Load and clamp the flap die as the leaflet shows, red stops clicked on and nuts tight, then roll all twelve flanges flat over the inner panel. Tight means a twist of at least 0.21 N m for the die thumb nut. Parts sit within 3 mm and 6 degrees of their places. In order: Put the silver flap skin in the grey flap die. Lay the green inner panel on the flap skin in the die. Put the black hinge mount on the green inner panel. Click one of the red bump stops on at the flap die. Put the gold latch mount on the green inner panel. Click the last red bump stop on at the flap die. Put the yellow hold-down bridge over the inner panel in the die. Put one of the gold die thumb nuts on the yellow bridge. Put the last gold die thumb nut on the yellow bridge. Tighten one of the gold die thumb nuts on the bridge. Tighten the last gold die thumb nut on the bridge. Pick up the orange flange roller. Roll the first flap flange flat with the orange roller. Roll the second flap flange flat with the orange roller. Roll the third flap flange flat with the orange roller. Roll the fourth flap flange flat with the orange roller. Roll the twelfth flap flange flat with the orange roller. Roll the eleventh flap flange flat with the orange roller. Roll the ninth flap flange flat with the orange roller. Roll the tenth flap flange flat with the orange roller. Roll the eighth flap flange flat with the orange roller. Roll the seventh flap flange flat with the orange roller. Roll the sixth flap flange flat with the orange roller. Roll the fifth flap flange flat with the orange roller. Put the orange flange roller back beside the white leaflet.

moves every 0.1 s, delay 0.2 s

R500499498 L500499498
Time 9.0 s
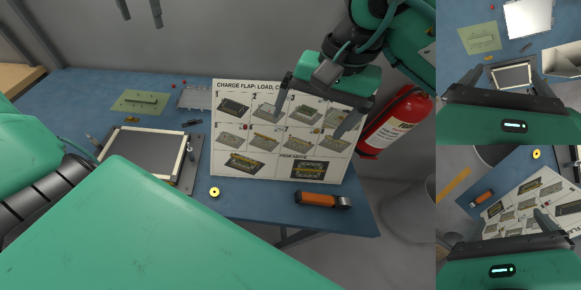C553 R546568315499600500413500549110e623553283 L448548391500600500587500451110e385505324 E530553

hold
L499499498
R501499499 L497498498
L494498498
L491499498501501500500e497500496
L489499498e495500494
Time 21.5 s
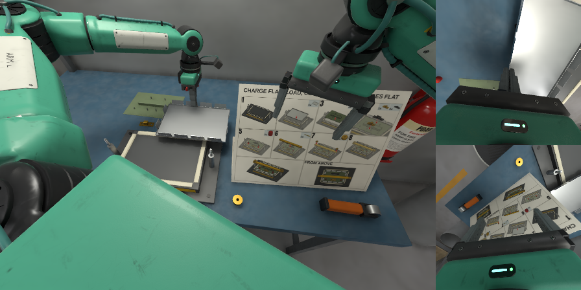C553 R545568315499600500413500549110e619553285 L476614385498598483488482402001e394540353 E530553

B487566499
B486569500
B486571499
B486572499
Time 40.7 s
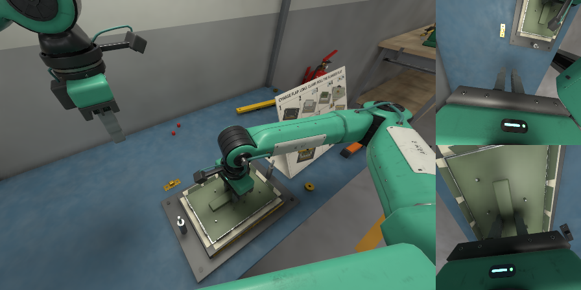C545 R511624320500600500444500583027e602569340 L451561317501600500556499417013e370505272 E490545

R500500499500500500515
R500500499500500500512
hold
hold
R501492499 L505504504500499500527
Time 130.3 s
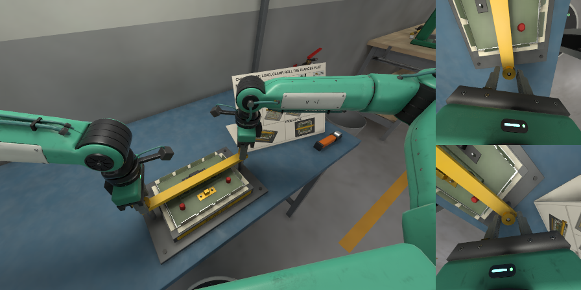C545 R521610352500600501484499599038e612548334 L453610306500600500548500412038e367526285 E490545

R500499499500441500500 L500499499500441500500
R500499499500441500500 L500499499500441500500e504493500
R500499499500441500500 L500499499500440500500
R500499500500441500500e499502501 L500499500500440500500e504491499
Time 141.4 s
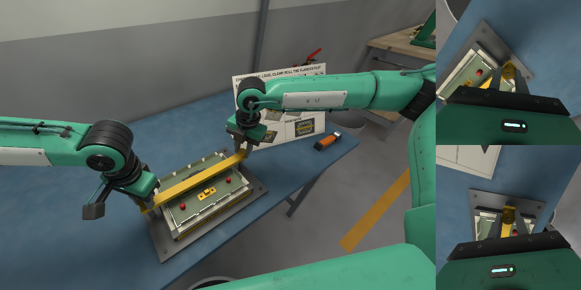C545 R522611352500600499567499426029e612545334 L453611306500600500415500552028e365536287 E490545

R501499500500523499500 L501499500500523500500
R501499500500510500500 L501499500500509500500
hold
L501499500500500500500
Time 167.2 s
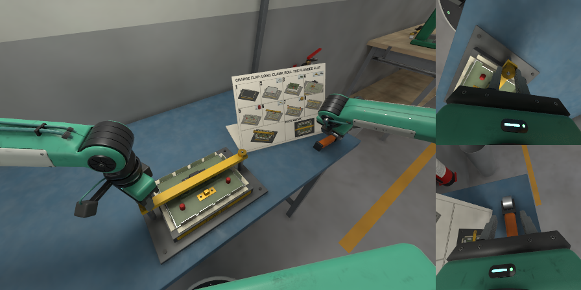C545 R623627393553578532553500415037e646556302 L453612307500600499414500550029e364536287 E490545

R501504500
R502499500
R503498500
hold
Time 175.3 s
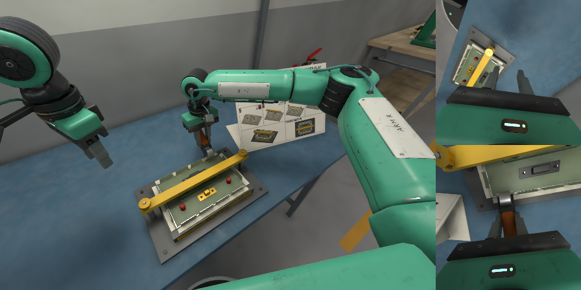C545 R488612365500600498417499444028e579549346 L437576314500600500414500550041e356526268 E490545

R505494492515500511500
R507496491515500510500
R507497490516500510500
R508499489515500510500
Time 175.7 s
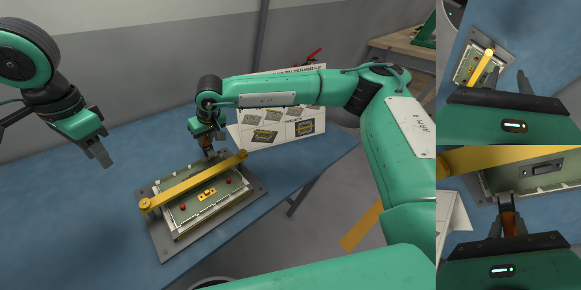C545 R490609362484596523417500444028e591548343 L437576314500600500414500550041e356526268 E490545

R507498490515500510500
R507500489515500509500
R507500490514500509500
R506502490511499507500
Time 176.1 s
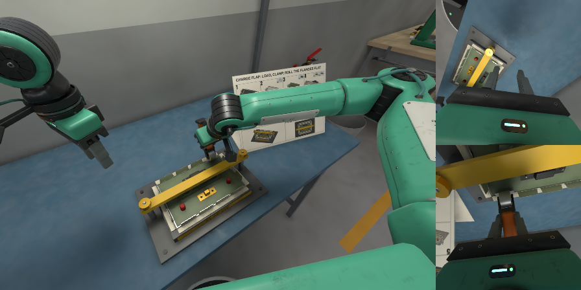C545 R492608358470585544417500445028e601551340 L437576314500600500414500550041e356526268 E490545

R506503492508500505500
R505504494504500503500
R503502497502500502500
R501501499500500499500
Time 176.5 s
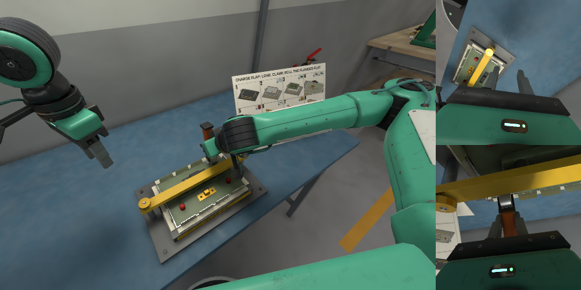C545 R494610355463576554417499444028e606555338 L437576314500600500414500550041e356526268 E490545

R498497505495500495500
R493496511488500492500
R488493516482500489500
R485492516480500487500
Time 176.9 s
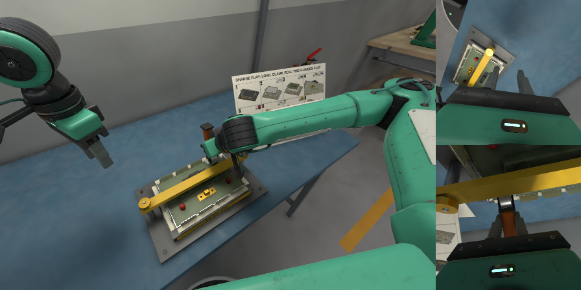C545 R493610358468582547417500444028e603553340 L437576315499600500414499550041e356526268 E490545

R480492514480500487500
R476494512480500487500
R474500508480500486500
R473506505480500487500
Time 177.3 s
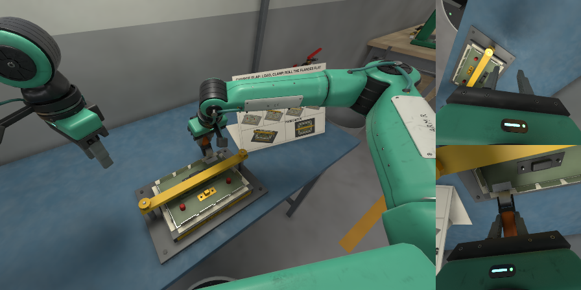C545 R485608364487597519417500444028e585547345 L437576314499600500414499550041e356526268 E490545

R476512501480500487500
R481514499480500487500
R489513496480500486500
R497511494481500487500
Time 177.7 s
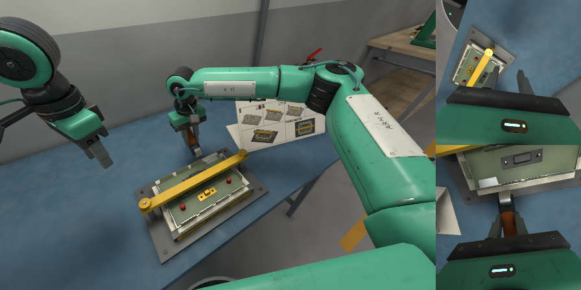C545 R475613365507599489417499444028e562550347 L437576314500600500414500550041e356525268 E490545

R503506491489500492500
R506501490
R507496491500500500500
R506495493
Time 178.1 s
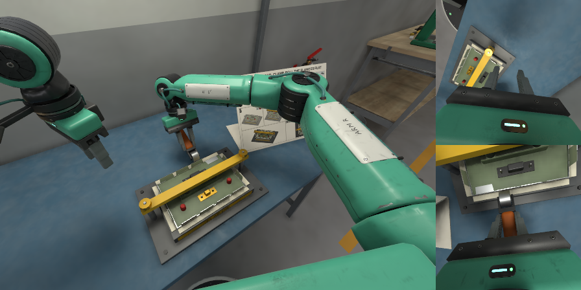C545 R475616362519594472417500444028e553555347 L437576314500600500414500550041e357525268 E490545

R505495494503500503500
R504494495508500506500
R505491495512500508500e524488500
R506491493514500509500e527486499
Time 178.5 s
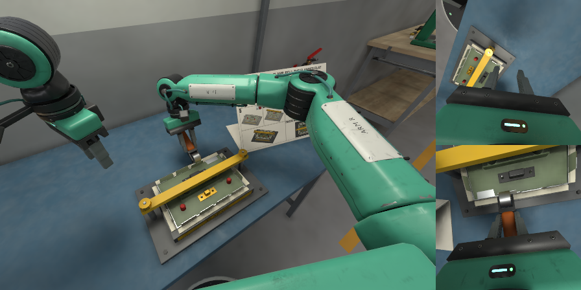C545 R477615360515596477417500444028e558553347 L437576314500600500414500550041e357525268 E490545

R506492492515500510500
R505492492516500510500
R506493492516500510500
R507494491515500510500
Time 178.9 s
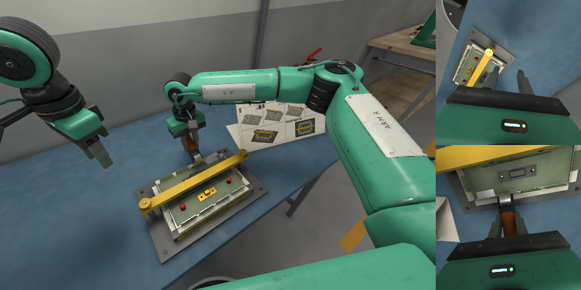C545 R478612358500600499417500445028e570547347 L437575314500600500414500550041e356525268 E490545

R507494490515499510500
R507495490515499510500
R507496489515500510500
R507498489515500510500
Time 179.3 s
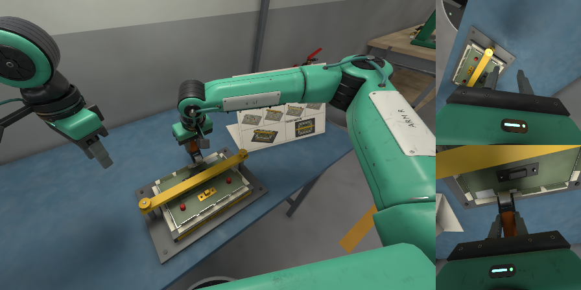C545 R480609355484596523417500444028e581545345 L437575314500600500414500550041e356526268 E490545

R507497490516500510500
R507499490515500509500
R507502490513500508500
R506502492511500507500
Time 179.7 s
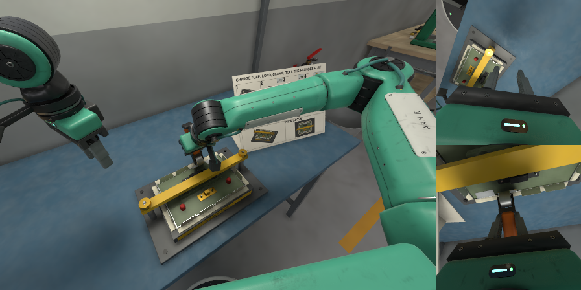C545 R482608351470584545417500444028e589546344 L437575314500600500414500550041e356526268 E490545

R505503492508499505500
R504504494505500503500
R503503496502500502500
R502505499499500499500
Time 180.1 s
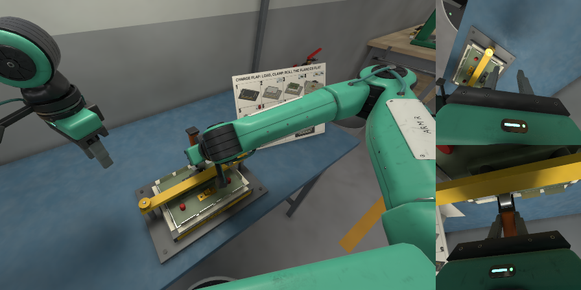C545 R484609349463575555417500444028e592550343 L437575314500600500414500550041e356526268 E490545

R498502505493500495500
R493497510487500491500
R488495515482500488500
R484492516481500487500
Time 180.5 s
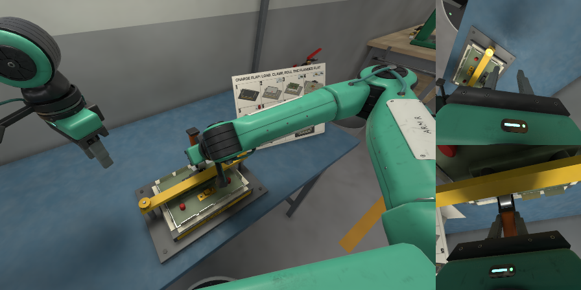C545 R483610351468582547417500444028e590548344 L437575315499600500414499550041e356526269 E490545

R479492514480500487500
R475495510480500487500
R470501505480500487500
R467506501480500487500
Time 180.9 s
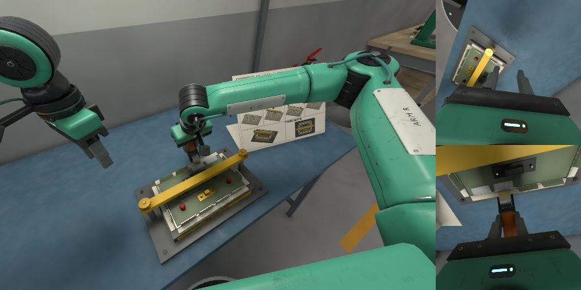C545 R474608357487597520417500444028e574543346 L437575314499600500414499550041e356525268 E490545

R471510497480500487500
R477512494480500487500
R486512493480500487500
R494510493481500487500
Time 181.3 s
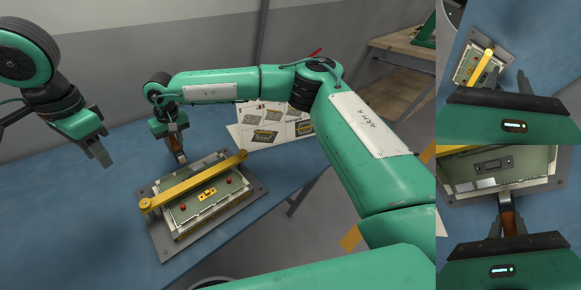C545 R462612356507599489417500444028e550549346 L437576314500600500414500550041e357525268 E490545

R499506496488500492500
hold
hold
hold
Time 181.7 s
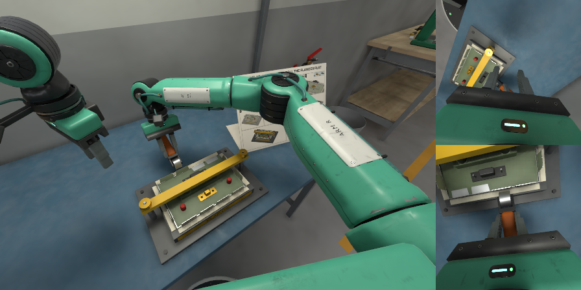C545 R460616354519594471417499444028e540554345 L437576314500600500414500550041e357525268 E490545

R504498495500501499500
R507499491499501499500
R507498491
R505496493
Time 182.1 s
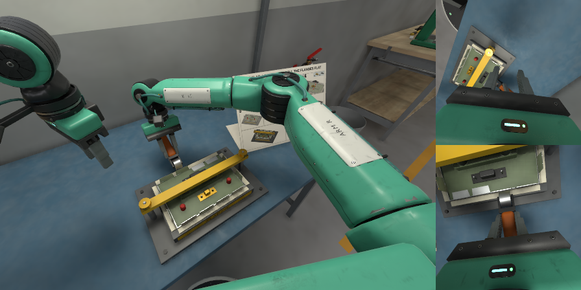C545 R462616353520594471417500445028e541554345 L437576314500600500414500550041e357525268 E490545

R505494493503500502500
R505493493508500505500
R506493493512500508500
R506493493514500510500e525484502
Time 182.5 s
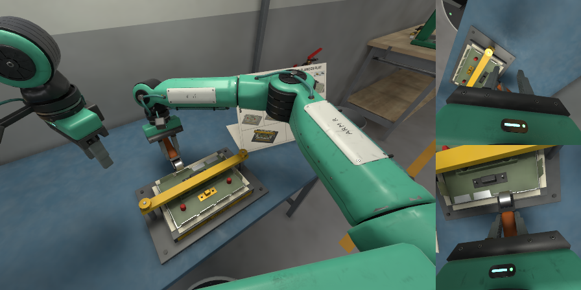C545 R463615350516596476417500445028e546552346 L437576314500600500414500550041e357525268 E490545

R505492492515500510500e524485501
R506493491515500510500e522487500
R505493491516500511500e524490500 L501499499
R507494489515500510500e523492500
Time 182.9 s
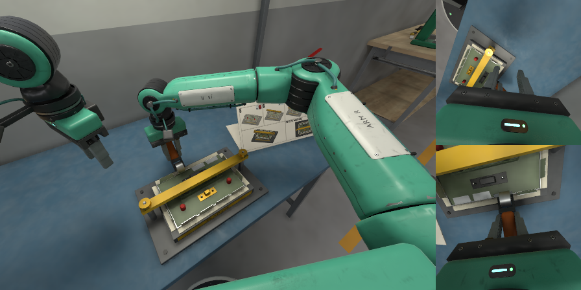C545 R464612348501600499417500445028e556545347 L437575314500600500414500550041e357525268 E490545

R507495488514499510500e519492499
R507496489515500510500
R507496490516500510500
R508497490515500510500
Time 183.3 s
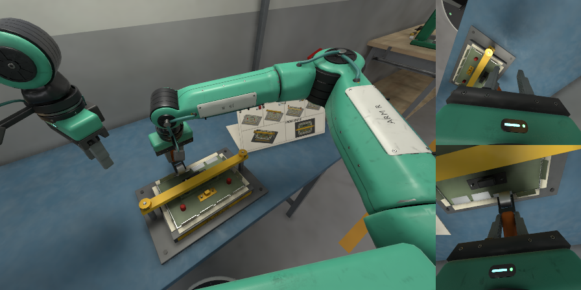C545 R466610345485596522417499445028e565541346 L437576314500600500414500550041e356526268 E490545

R508499491515500510500
R507499491516500510500
R507501490514500508500
R507502491511500507500
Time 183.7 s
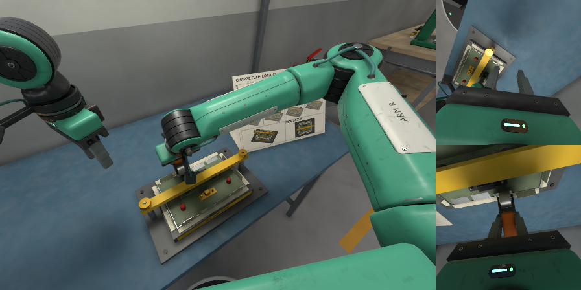C545 R468609342470585544417500445028e570540346 L437576314500600500414500550041e356526268 E490545

R506503493507500505500
R504504495505500503500
R503502496
R502502497500500500500
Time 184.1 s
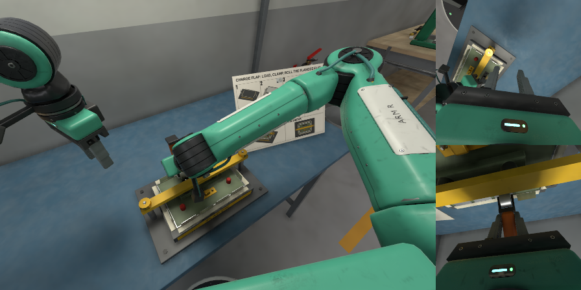C545 R470609339464576554417499445028e572542346 L437576315500600500414500550041e356526268 E490545

R498501504493500496500
R493498511487500491500
R489496515482500488500
R485494517481500488500
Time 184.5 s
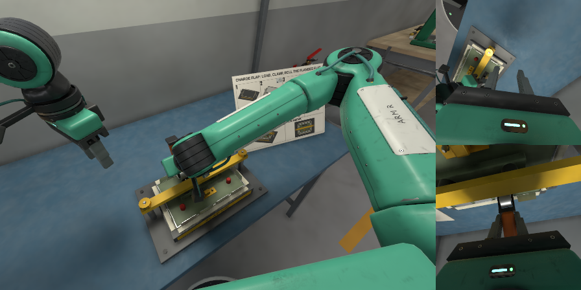C545 R469610341469583546417500445028e570541346 L437576315499600500414500550041e356526268 E490545

R482492516480500487500
R478495512480500487500
R474501508480500487500
R472507505480500487500
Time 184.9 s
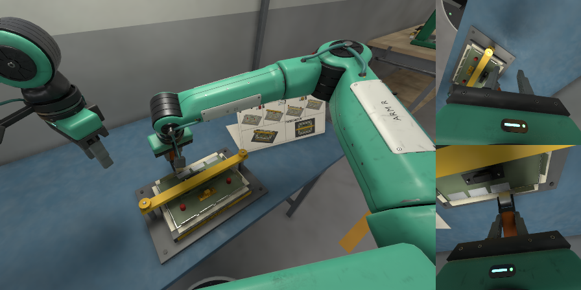C545 R462609348488597519417500445028e560539346 L437576314499600500414500550041e356526268 E490545

R476511501480500487500
R482513497480500487500
R490513495480500487500
R497511494481500488500
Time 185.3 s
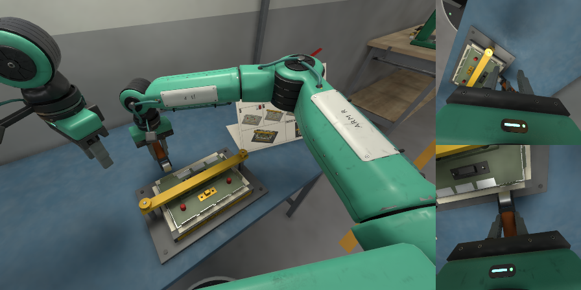C545 R451613348508599488417500445028e539548344 L437576314500600500414500550041e357526268 E490545

R500505496488500493500
R501500498
R502498499500500500500
R502498499
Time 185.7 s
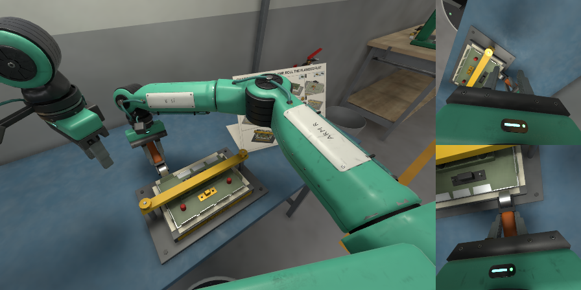C545 R450617347519593470417499445028e530554342 L437576314500600500414500550041e357525268 E490545

R501498498
R503497495
R505496492
R506496492
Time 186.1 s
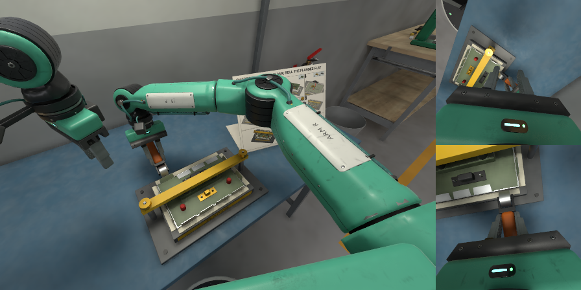C545 R451617346519594470417499445028e531554342 L437576314500600500414500550041e357525268 E490545

R505495494
R505494494504500502500
R505492494508500505500
R506492492512500507500
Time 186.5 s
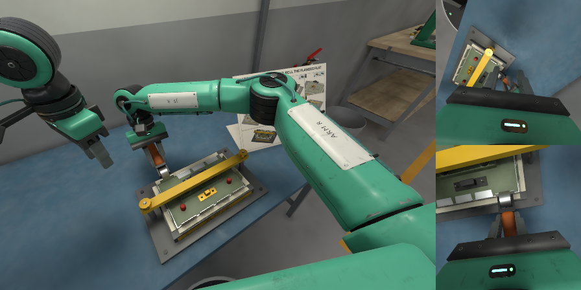C545 R452615344518595473417500445028e534553343 L437576314500600500414500550041e357525268 E490545

R506491494515500510500
R506491492515500510500
R506492491515500510500
R505492492516500510500
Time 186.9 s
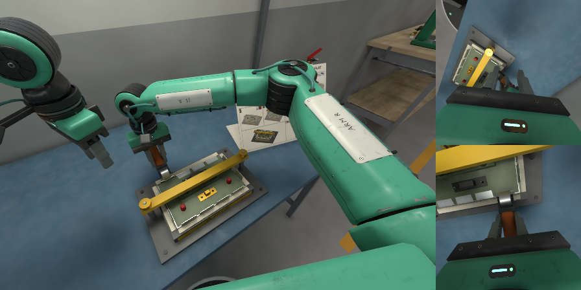C545 R454613342505600492417500445028e544546345 L437576314500600500414500550041e357525268 E490545

R506492493516500511500
R507494492516500511500e518484499
R507494492515500510500
R506494491516500510500
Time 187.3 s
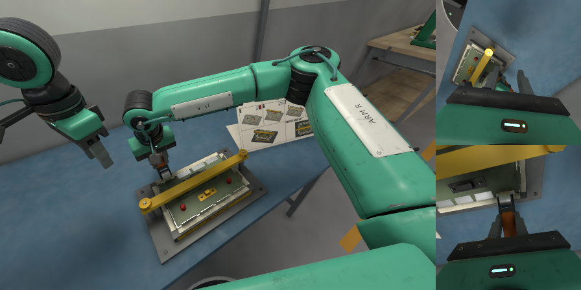C545 R456610339489598516417500445028e552539345 L437576314500600500414500550041e356526268 E490545

R506495491516500511500
R507496491516499511500
R507498491516500510500
R506499491514500509500
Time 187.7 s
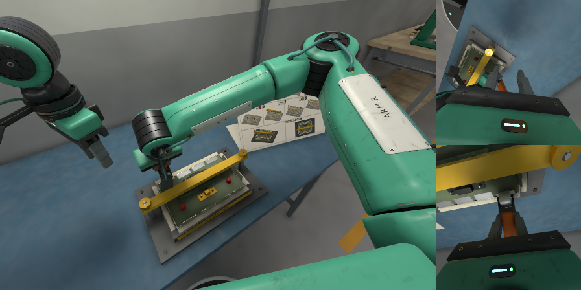C545 R458609336474589538417499444028e556535345 L437576314500600500414500550041e356526268 E490545

R506501491511500507500
R505501494508500505500
R504502495505500504500
R504503496
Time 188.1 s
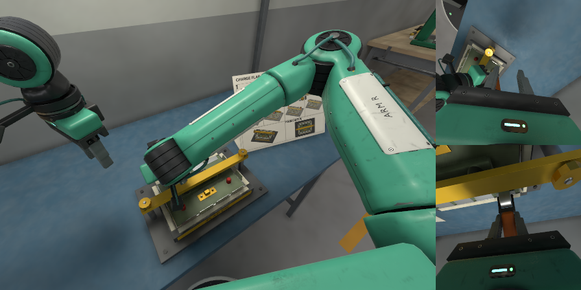C545 R460609333464577553417500444028e556535345 L437576315500600500414500550041e356526268 E490545

R502502498501500500500
R499498503498500498500
R495497508493500496500
R493495512489500493500
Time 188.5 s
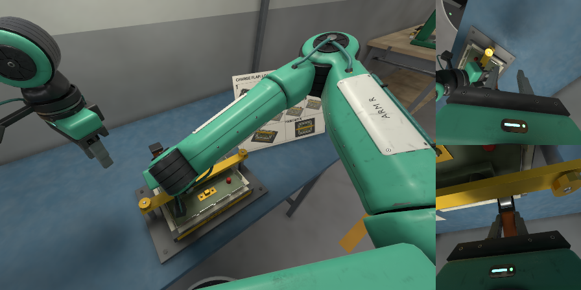C545 R460609333464577553417500444028e556535345 L437576315500600500414500550041e356526268 E490545

R494492513487501491500
R504484512490503494500
R517476510494506497500
R531465511495510498500
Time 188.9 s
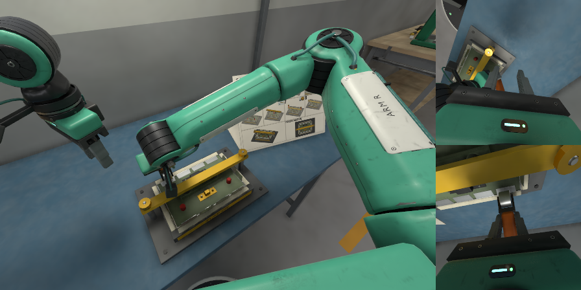C545 R459607338474588540416500446028e558532344 L437576314500600500414500550041e357525268 E490545

R540458513494514497500
R544455516492517496500
R545456518491519496500
R544455519490521497500e534482488
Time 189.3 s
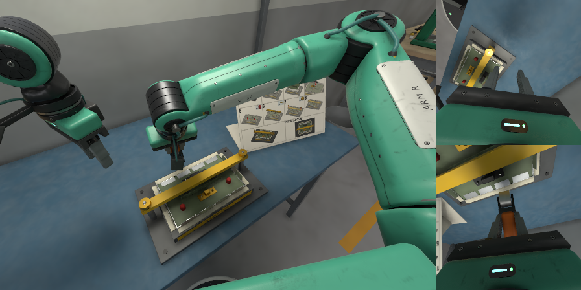C545 R473591344485593535407499463028e571525342 L437575314500600500414500550041e356525268 E490545

R544454519489522498500e531483487
R544453519488523498500
R545453518487524499500
R545456518487525501500
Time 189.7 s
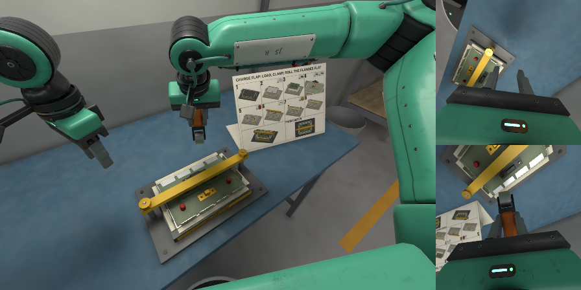C545 R491573352498598521400499493028e585518336 L437576314500600500414500550041e356526268 E490545

R547463520487525502500
R549481521487524502500e530506491
R548503520488524503500e533514492
R537529513488524505500e530524497
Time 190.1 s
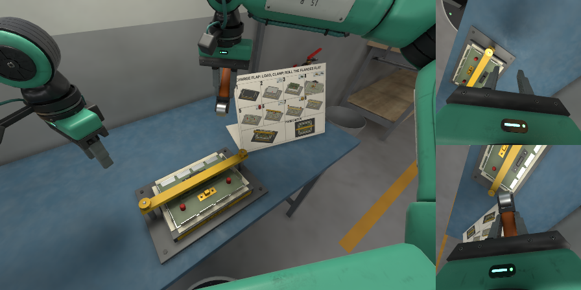C545 R510559361499600501404499529028e598518332 L437576314500600500414500550041e356526268 E490545

R523548506489524506500e525530500
R510559500490522506500e518533503
R502561498491521506500e515534503
R498560498492519507500e512533503
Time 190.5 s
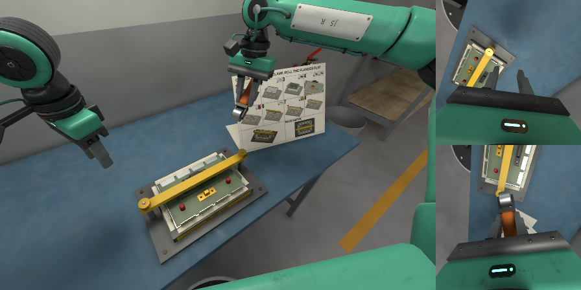C545 R520577365489598486420499560028e610529331 L437575314499600500414500550041e356526268 E490545

R497560499493518507500e511532502
R499557501495516507500e510531501
R500551501496513506500e509529500
R500538500498508504500e502521502
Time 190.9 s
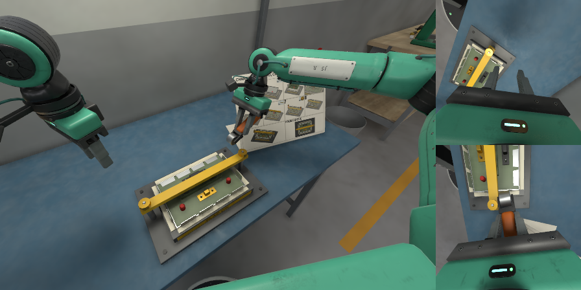C545 R520604365475595481439500579028e615543331 L437575314500600500414500550041e356525268 E490545

R499525499
R499511499500501501500
hold
hold
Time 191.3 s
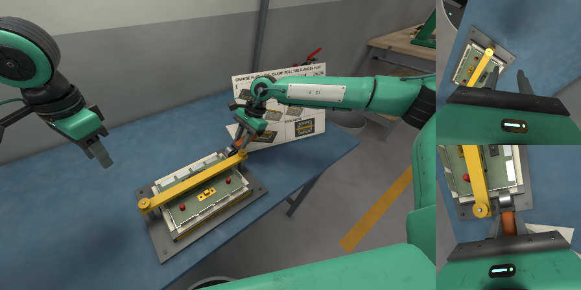C545 R519616365470593480445500583028e616549332 L437576314500600500414500550041e356526268 E490545

hold
hold
hold
R499498499
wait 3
